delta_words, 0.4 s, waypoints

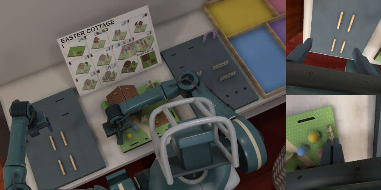R -164 1569 651, -1 100 0, -91 -1 -41, 3. L -457 1397 587, 0 100 0, 91 0 41, 90. Base. Camera 1614, -4 88 47, 100 4 0

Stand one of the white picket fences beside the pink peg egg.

R down 6 away 2 tipaway 0 close 3 L right 0 tipaway 0 B500500500
